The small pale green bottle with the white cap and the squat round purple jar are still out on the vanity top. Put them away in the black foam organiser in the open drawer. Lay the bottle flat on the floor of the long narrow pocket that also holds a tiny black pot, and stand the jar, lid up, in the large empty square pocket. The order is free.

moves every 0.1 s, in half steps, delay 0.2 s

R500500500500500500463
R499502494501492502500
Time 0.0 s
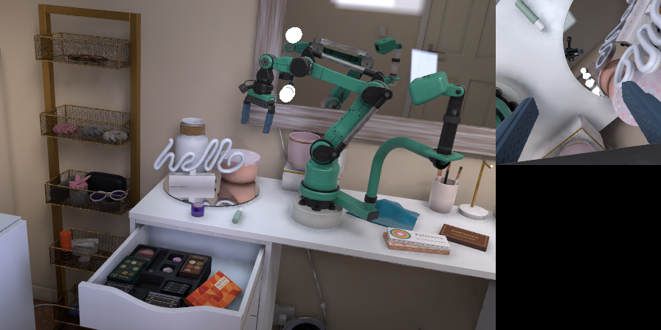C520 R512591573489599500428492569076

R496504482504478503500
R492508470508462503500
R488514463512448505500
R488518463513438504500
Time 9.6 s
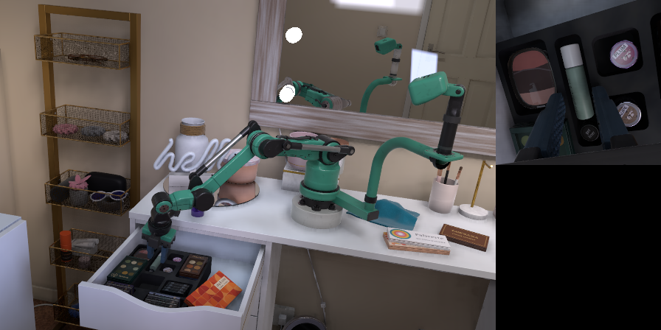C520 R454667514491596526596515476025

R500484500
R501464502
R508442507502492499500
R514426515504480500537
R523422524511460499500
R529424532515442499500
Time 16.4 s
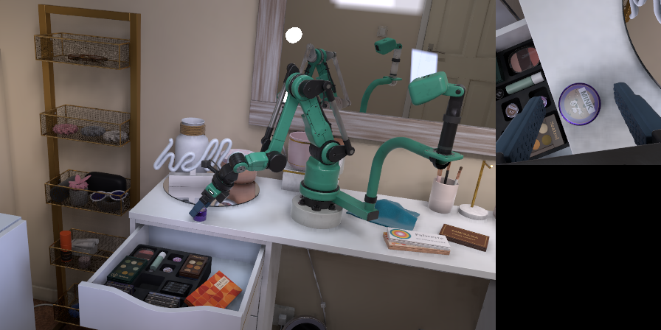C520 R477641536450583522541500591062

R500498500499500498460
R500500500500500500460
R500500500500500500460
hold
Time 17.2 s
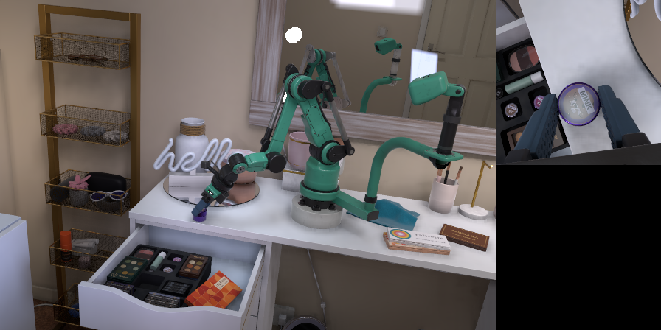C520 R477641536450584522541500591036

R500498500500500500490
R500488500
R500476500
R500464500
R500458500
R500464500
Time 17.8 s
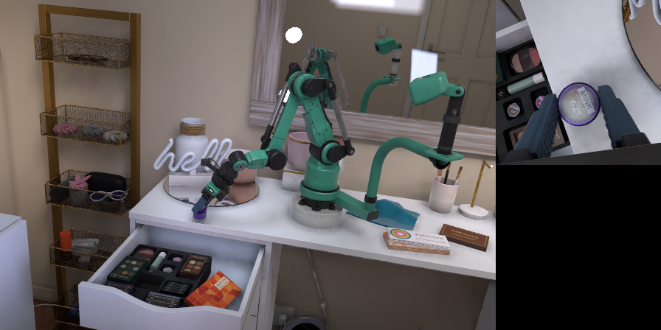C520 R477639536450584522541500591036

R500476500
R500486500
hold
hold
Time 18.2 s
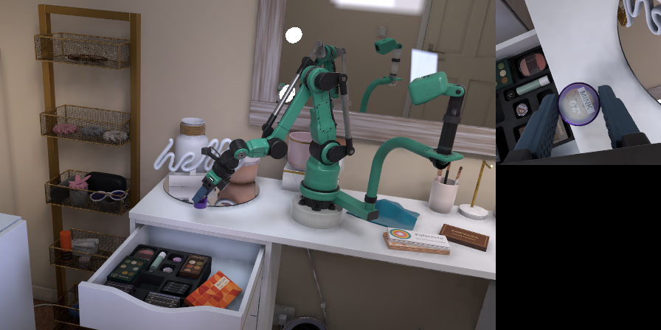C520 R477631536450584522541500591036

hold
R490502485500498500500
R481502467500496500500
R473506446500494500500
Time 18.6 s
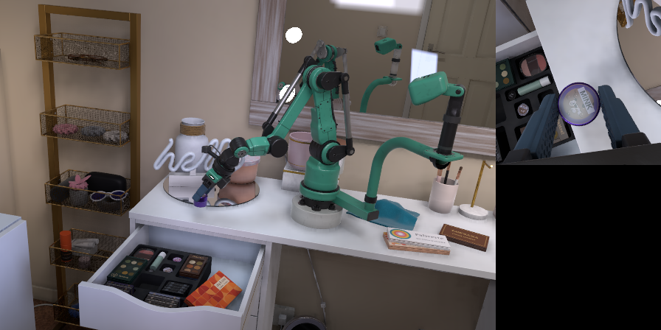C520 R477631535450584522541500591036

R465514430500492500500
R458526420500488500500
R454536413500486500500
R456546412500486500500
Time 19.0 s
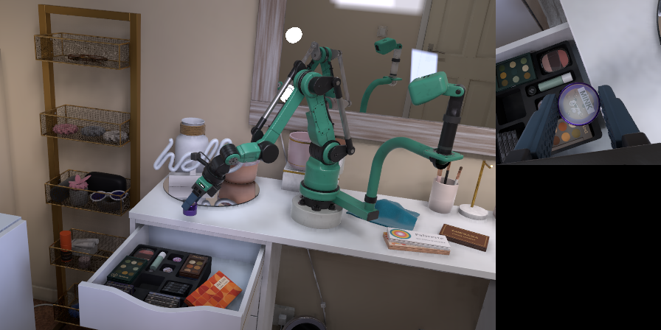C520 R471633523449584520536500593036

R459554418498486501500
R461564421498486501500
R464566428500486500500
R470564439500490500500
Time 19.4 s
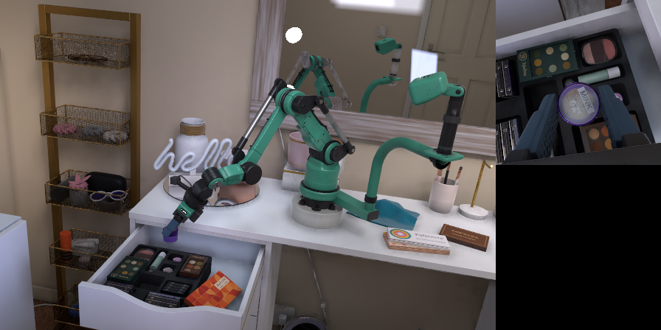C520 R461644505447584515526500597036

R475560450498494501500
R484544468498496501500
R490530480
R496514491
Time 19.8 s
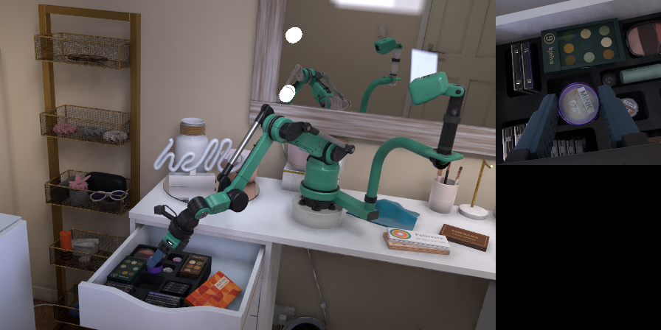C520 R455657493446583511520500598036

hold
hold
R499512498
R499526498
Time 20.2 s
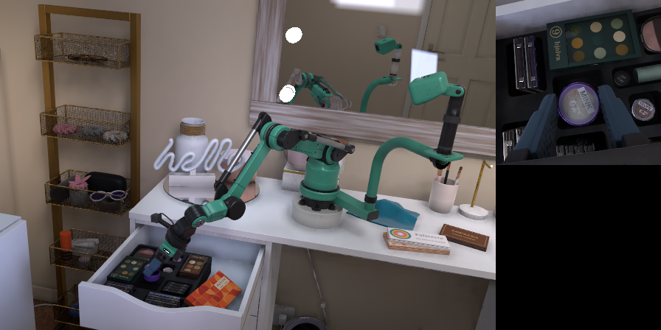C520 R454660491446583511519500598036

R499532498
R500532500
R500526500
R500522500
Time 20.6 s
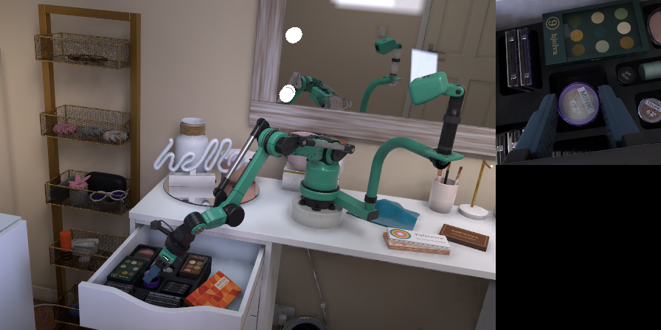C520 R454665490446583511519500598036

R500518500
R500514500502500499514
R500508500502500499503
hold
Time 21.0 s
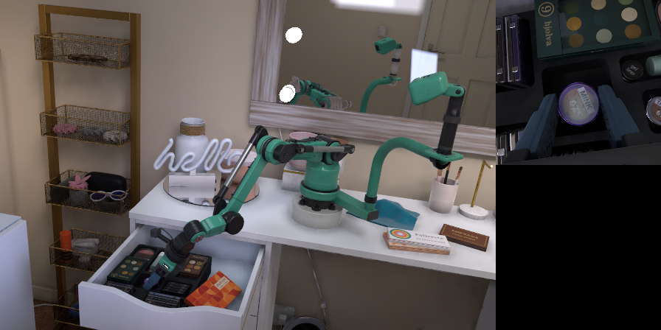C520 R454670491446583511519500598036

hold
hold
hold
hold
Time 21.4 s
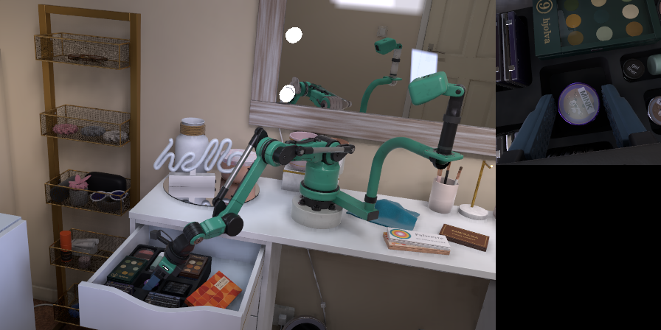C520 R454671490446583511519499598039

hold
R500484500
R500464500
R504442503
R510426506500500500537
R519412511
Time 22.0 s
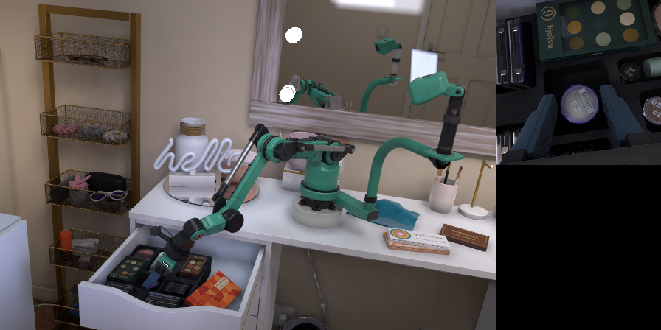C520 R454667491446584511519499598039

R528406515
R532416520
R530432521
R524450517
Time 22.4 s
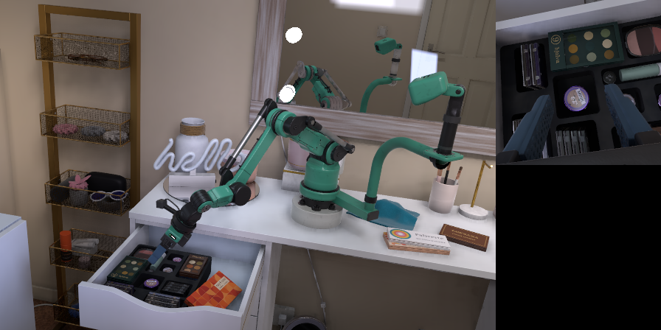C520 R458649493446584511519499598058

R517470512
R510486506
hold
hold
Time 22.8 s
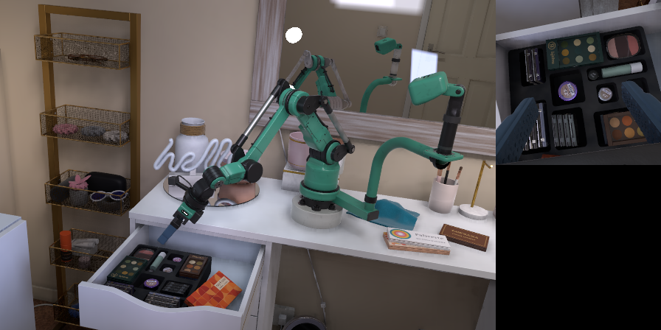C520 R463637496446584511519499598076

hold
hold
hold
hold
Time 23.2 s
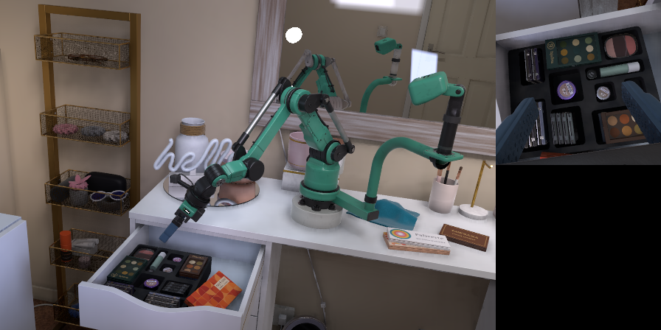C520 R464637496446584511519499598076

hold
hold
hold
hold
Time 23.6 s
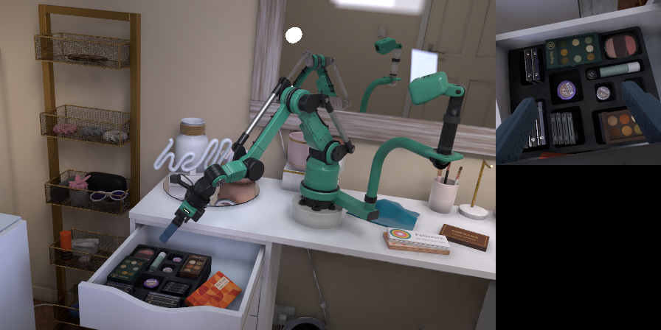C520 R464637496446584511519499598076

done
